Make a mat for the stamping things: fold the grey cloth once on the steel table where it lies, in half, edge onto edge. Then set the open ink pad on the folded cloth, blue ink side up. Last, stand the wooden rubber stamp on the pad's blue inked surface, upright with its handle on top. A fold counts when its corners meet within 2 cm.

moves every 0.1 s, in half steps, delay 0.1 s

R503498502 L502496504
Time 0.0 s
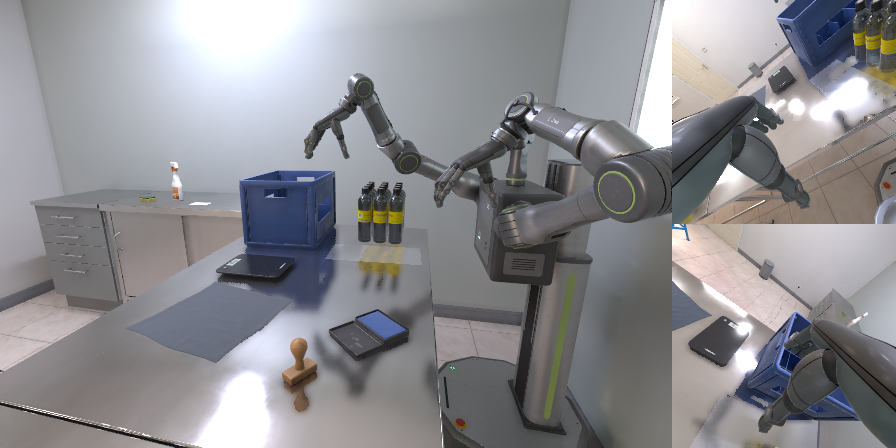C515 R494516542500600500403500525114t518487647i525624648m505625649r485625645l467623622e570520572 L587544463500600500597500475114t518513647i525376648m505376649r485375645l467377622e623520377

R503496502 L502494504e488500500
R503488502e502488497 L502488504e491492500
R505478503e501478498 L504476505e496480500
R505464503e501466498 L504464505e493468501
R505454503e501454498 L503452506e496456500
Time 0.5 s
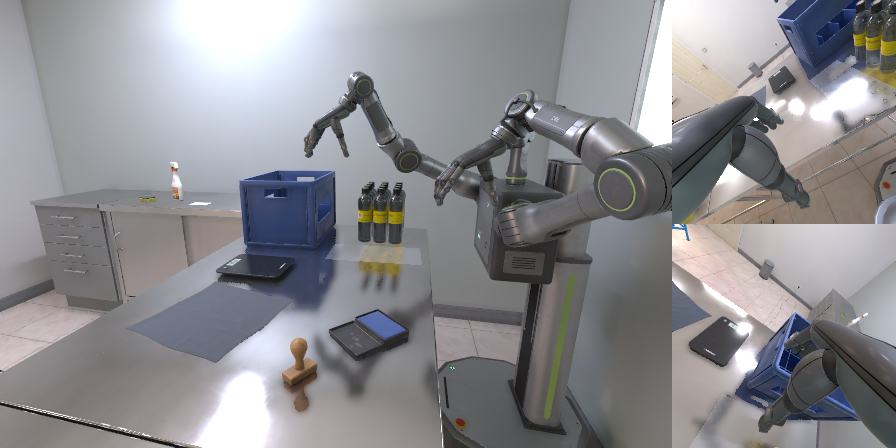C515 R495513541500600500403500525114t518487647i525624648m505625649r485625645l467623622e571517572 L587541463500600500597500475114t518513647i525376648m505376649r485375645l467377622e623518377

R503442502e505440496 L503440506e517440503
R503432502e507426495 L502430505e541426505
R505430503e509424496 L504428505e536426505
R505434503e506432497 L504432505e515436502
R505438503e504438498 L504438505e496444500
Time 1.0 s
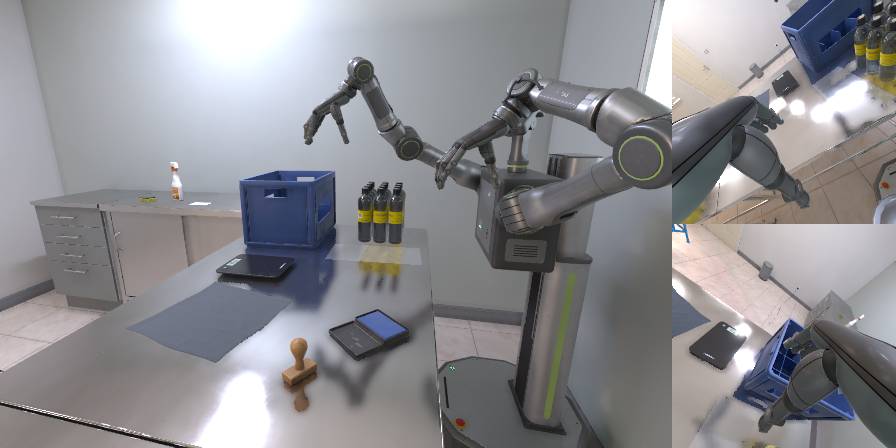C515 R495501542500600500403500525114t518487647i525624648m505625649r485625645l467623622e571505572 L587529463500600500597500475114t518513647i525376648m505376649r485375645l467377622e630504377

R502442501e502440497 L502440505e493446501
R502440501e502438497 L501440503e494444499
R503442502e502442497 L502440504e489446499
R505440503e502440497 L504440505e491446500
R505442503e501444498 L504442505e485448498
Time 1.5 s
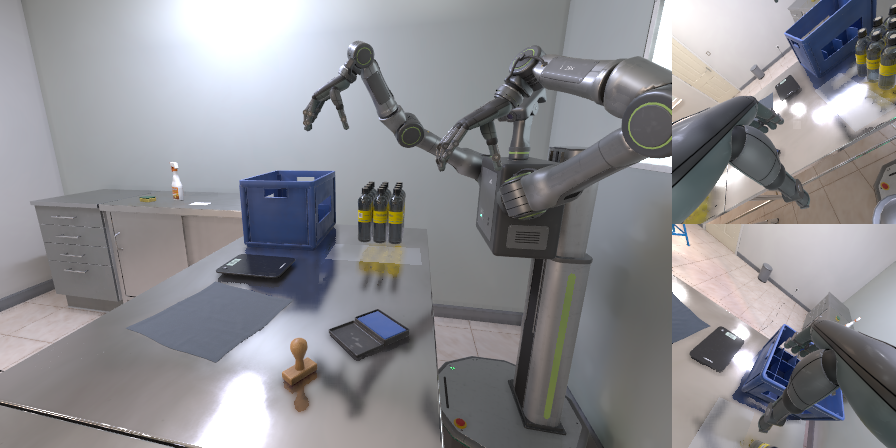C515 R494489542500600500403500525114t518487647i525624648m505625649r485625645l467623622e572493571 L587517463500600500597500475114t518513647i525376648m505376649r485375645l467377622e631493377

R505442503e502440497 L504440505e491444500
R503444502e501442498 L502442504e483448497
R503442502e502440497 L502440504e491446500
R505444503e502442497 L504442505e483448497
R505442503e502442497 L504442505e485448498
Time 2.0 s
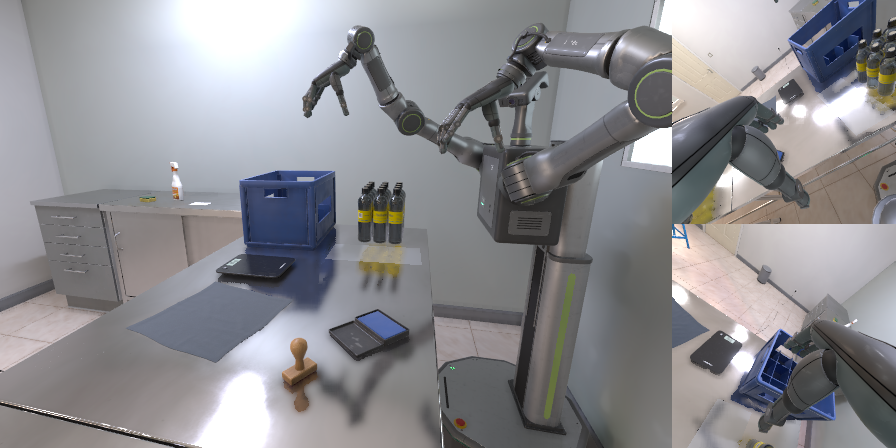C515 R494478542500600500403500525114t518487647i525624648m505625649r485625645l467623622e572482571 L587506463500600500597500475114t518513647i525376648m505376649r485375645l467377622e631481378

R505442503e502442497 L504442505e485448498
R505442503e502442497 L502442504e487448499
R505444503e502442497 L502442504e485448498
R505444503e502442497 L502442504e485448498
R503444502e502444497 L504442505e482450499
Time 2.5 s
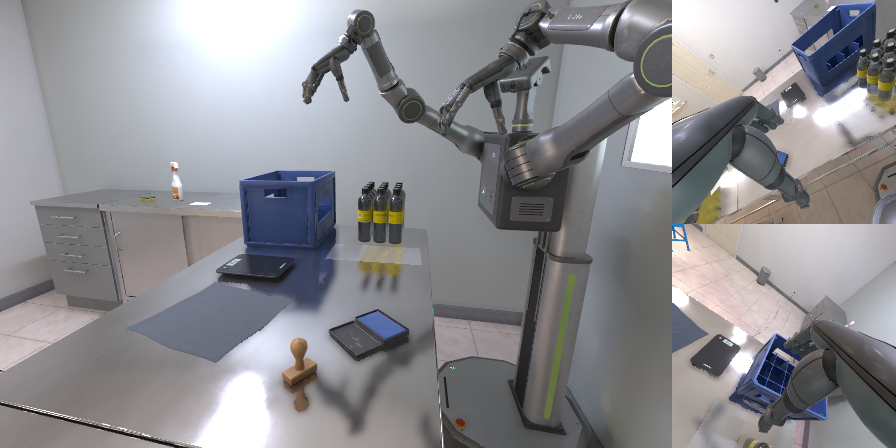C515 R494467542500600500403500525114t518487647i525624648m505625649r485625645l467623622e572471572 L587495463500600500597500475114t518513647i525376648m505376649r485375645l467377622e630471377

R503444502e502442497 L504442505e485448498
R503442502e502442497 L504442505e485448498
R505446503e499448497 L504446505e470454497
R505454503e494458499 L504454505e430468495
R505466503e494470499 L502464504e432478494
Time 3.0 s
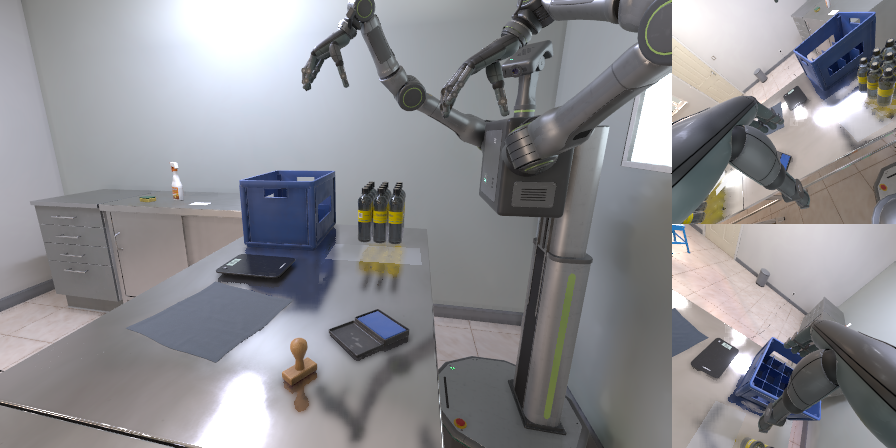C515 R495457542500600500403500525114t518487647i525624648m505625649r485625645l467623622e571461572 L587485463500600500597500475114t518513647i525376648m505376649r485375645l467377622e628461377

Le451488497
hold
hold
R508494502
hold
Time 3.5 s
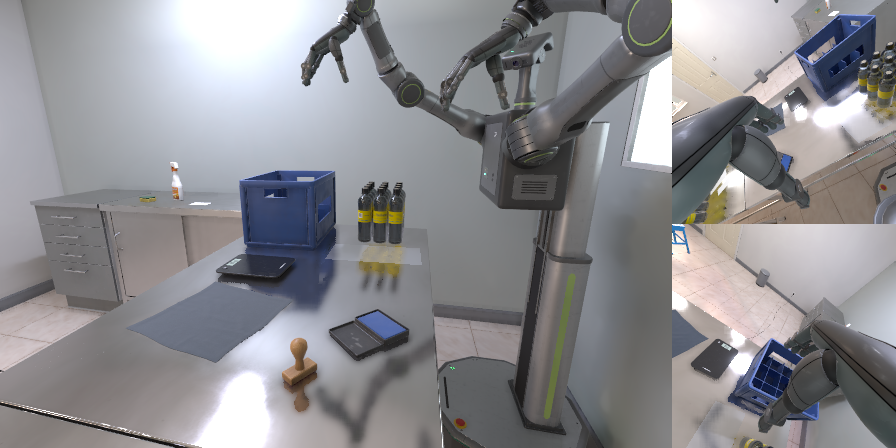C515 R494455542500600500403500525114t518487647i525624648m505625649r485625645l467623622e570459572 L587483463500600500597500475114t518513647i525376648m505376649r485375645l467377622e622459377

hold
L502496505
hold
hold
L502492505
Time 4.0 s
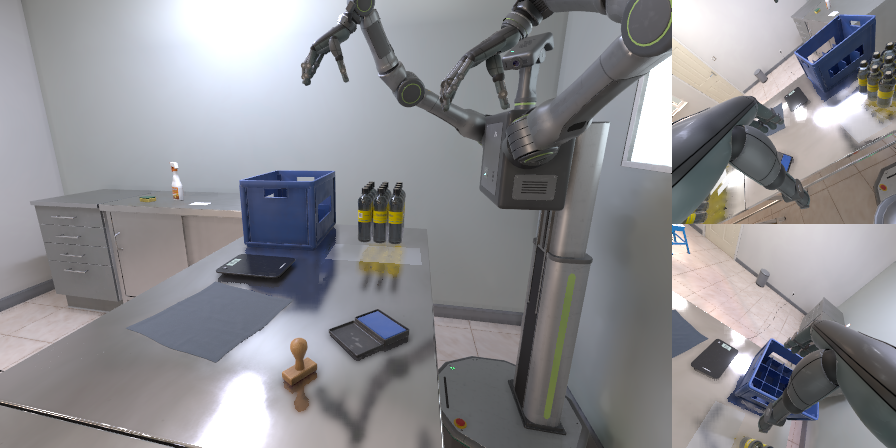C515 R494455542500600500403500525114t518487647i525624648m505625649r485625645l467623622e570459572 L587483463500600500597500475114t518513647i525376648m505376649r485375645l467377622e623459377

L492488507501502503500e479504500
L482482508502504504500
L472476509504506505500
L461472508505506503500
L450466506505508503500
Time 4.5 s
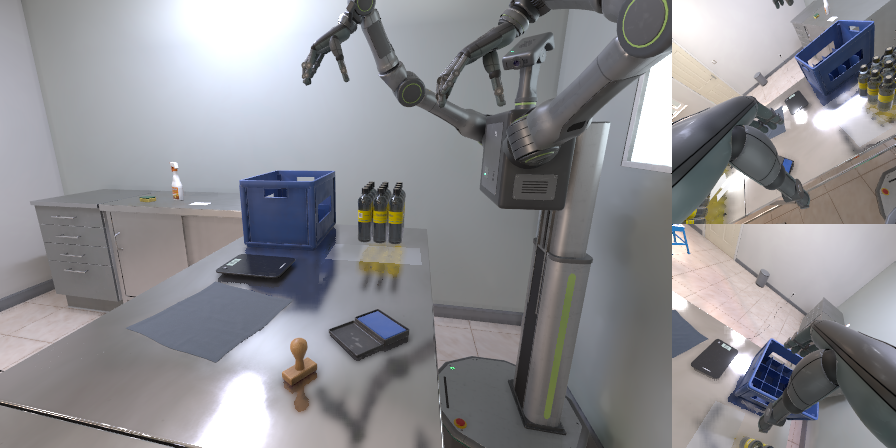C515 R494455542500600500403500525114t518487647i525624648m505625649r485625645l467623622e570459572 L583480463499600502596502472114t518513647i525376648m505376649r485375645l467377622e619460377

L441462506506508506500e439518502
L431460504508508507500
L420458503509508508500
L406460500509508508500e422532508
L394464493509506508500e417538508
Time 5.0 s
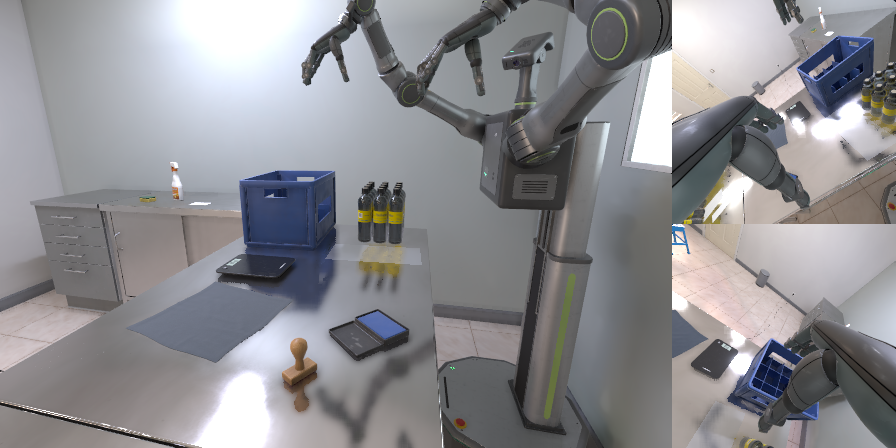C515 R494454542500600500403500525114t518487647i525624648m505625649r485625645l467623622e570459572 L568472463496600508594507467114t518513647i525376648m505375649r485375645l467377622e607464378

L382468488509504508500
L370476482510502506500
L360488476510500506500
L350502468510498503500
L344518460508496502500
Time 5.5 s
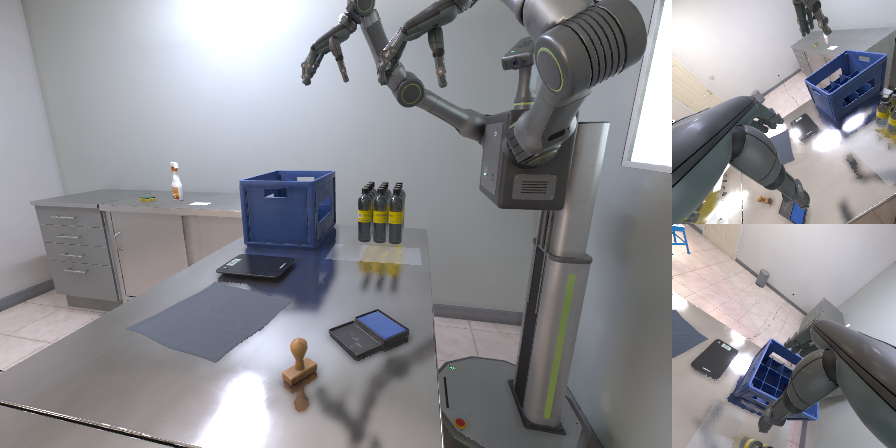C515 R494455542500600500403500525114t518487647i525624648m505625649r485625645l467623622e570459572 L542469460494599515593511466114t518513647i525376648m505375649r485375645l467377622e589474380

L339534452506492501500
L334554445505490498500
L332574439505486498500
L333594438505486496500
L337610435502482497500
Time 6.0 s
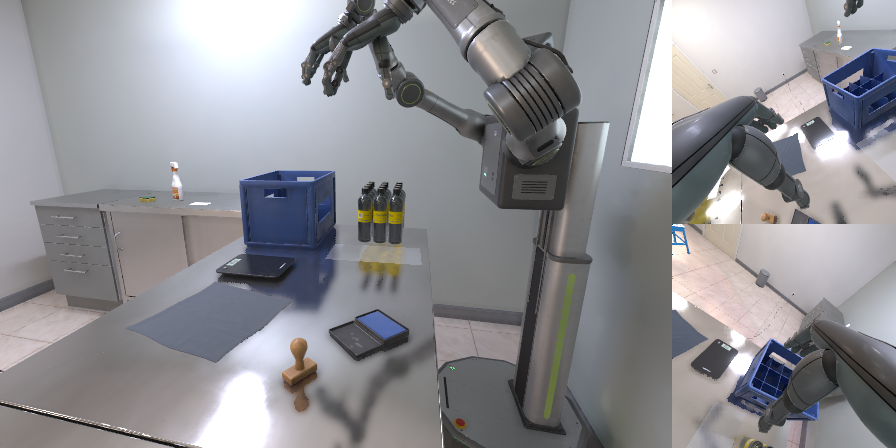C515 R494454542500600500403500525114t518487647i525624648m505625649r485625645l467623622e570459572 L508479449495598520595511472114t518513647i525376648m505375649r485375645l467377622e574490385

L342624438502482497500
L347634441502480497500
L355644443499480497500
L362650447498480499500
L371654452497478501500
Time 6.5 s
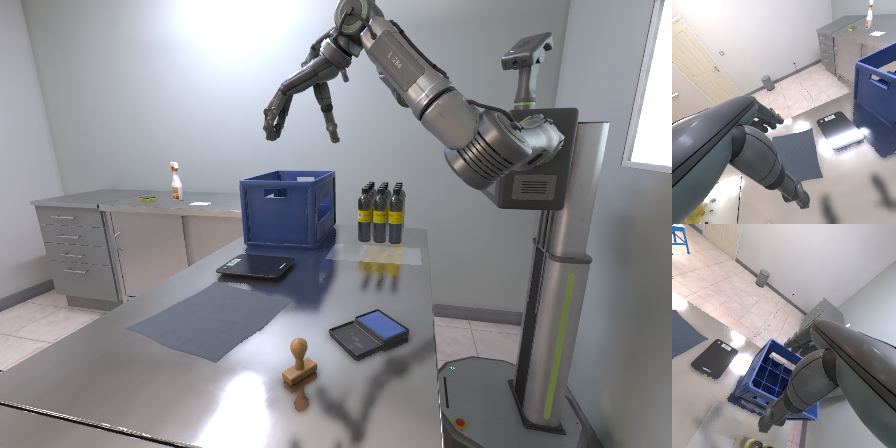C515 R494454541500600500403500525114t518487647i525624648m505625649r485625645l467623622e570459572 L478506437497598522598507484114t518513647i525376648m505375649r485375645l467377622e563511393

L381656458496478500500
L393658465493480501500
L404658471490482501500
L415658475490482501500
L427654479488484500500
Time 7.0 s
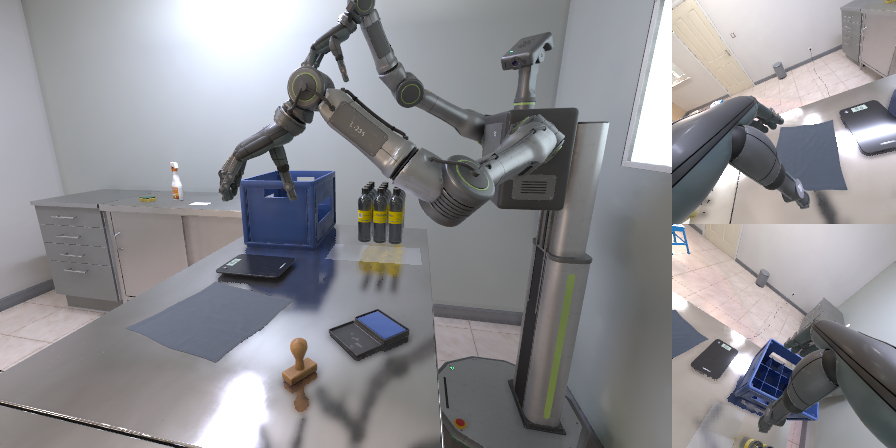C515 R494454542500600500403500525114t518487647i525624648m505625649r485625645l467623622e570459572 L456537430495598518600505496114t518513647i525376648m505375649r485375645l467377622e556529404

L440650484487486499500
L451644489485488498500
L463638493485492498500
L471628498485494498500
L479616500486494497500
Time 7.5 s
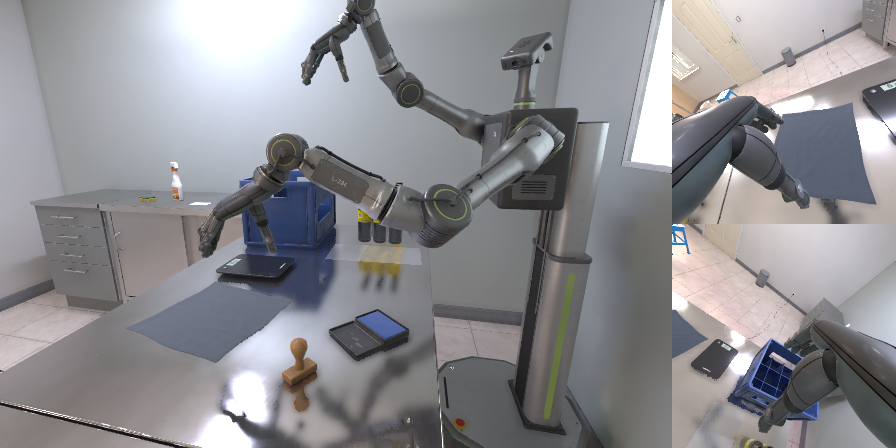C515 R494454542500600500403500525114t518487647i525624648m505625649r485625645l467623622e570459572 L445566427497599510600503503114t518513647i525376648m505375649r485375645l467377622e553542414

L486604501486496497500
L492590502488496498500
L495576504489498499500
L498560503492500498500
L500544504494500499500
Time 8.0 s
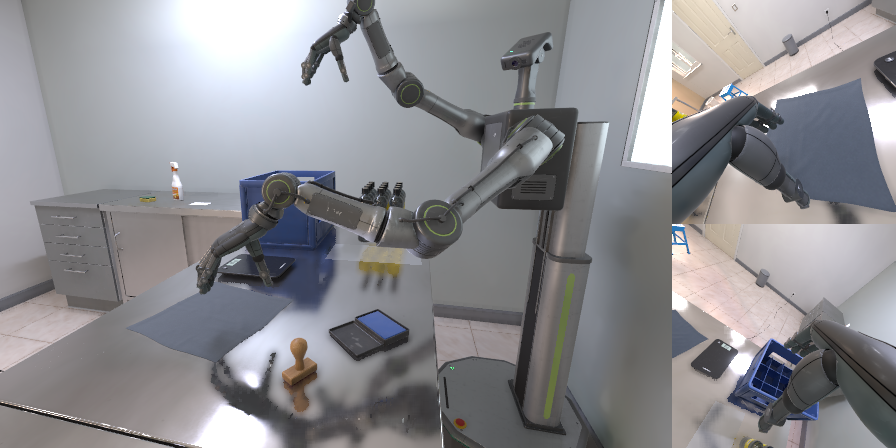C515 R494454542500600500403500525114t518487647i525624648m505625649r485625645l467623622e570459572 L443584427500600502600500505114t518513647i525376648m505375649r485375645l467377622e552550421

L501528503
hold
L503504502498500499500
hold
hold
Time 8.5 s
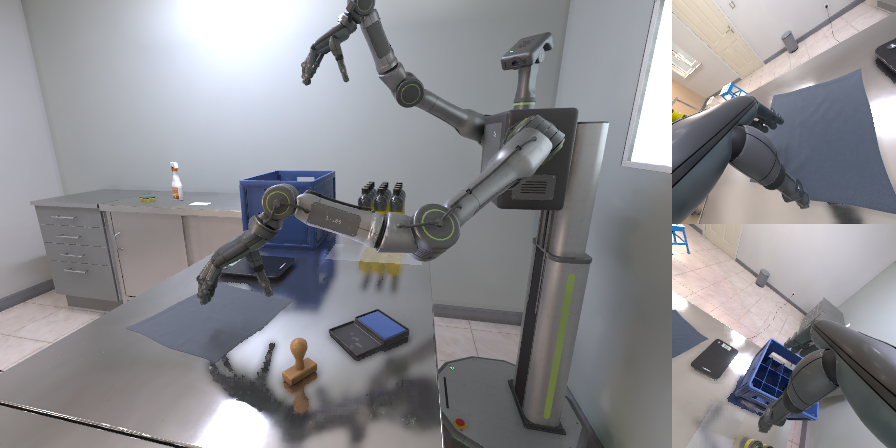C515 R494454541500600500403500525114t518487647i525624648m505625649r485625645l467623622e570459572 L443589427500600500600500505114t518513647i525376648m505375649r485375645l467377622e552552422

hold
hold
hold
L505494503
L507492504
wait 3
